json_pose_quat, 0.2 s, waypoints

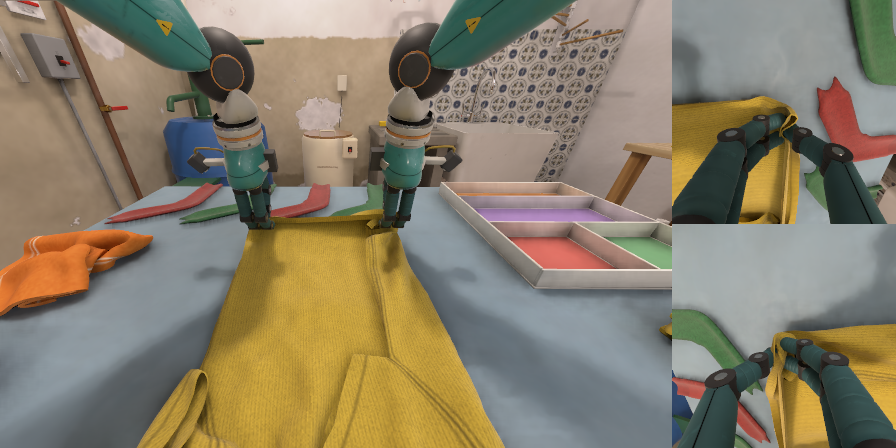R 583 -96 49, 26 0 -97, -97 0 -26, 0, tips 0 -13 145, 12 4 147, -12 5 147. L 585 129 46, 26 0 -97, 97 -1 26, 0, tips 0 7 147, 12 -6 148, -12 -6 147. Base. Head 0 29. Camera 199 0 247, 88 0 -48, 0 -100 0
{"right": {"position": [0.583, -0.096, 0.049], "rotation": [0.093, -0.700, 0.702, -0.093], "gripper": 0.000, "thumb": [0.000, -0.013, 0.145], "index": [0.012, 0.004, 0.147], "middle": [-0.012, 0.005, 0.147]}, "left": {"position": [0.585, 0.129, 0.046], "rotation": [0.094, 0.704, 0.698, 0.091], "gripper": 0.000, "thumb": [0.000, 0.007, 0.147], "index": [0.012, -0.006, 0.148], "middle": [-0.012, -0.006, 0.147]}, "base": [0.000, 0.000, 0.000], "head": [-0.001, 0.499]}

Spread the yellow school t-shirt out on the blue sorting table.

{"right": {"position": [0.597, -0.098, 0.028], "rotation": [0.092, -0.700, 0.702, -0.092], "thumb": [0.000, -0.004, 0.142], "index": [0.012, -0.003, 0.144], "middle": [-0.012, 0.000, 0.145]}, "left": {"position": [0.598, 0.129, 0.027], "rotation": [0.092, 0.704, 0.699, 0.090], "thumb": [0.000, -0.004, 0.142], "index": [0.012, 0.003, 0.144], "middle": [-0.012, 0.002, 0.144]}, "base": [-0.001, 0.000, 0.000]}
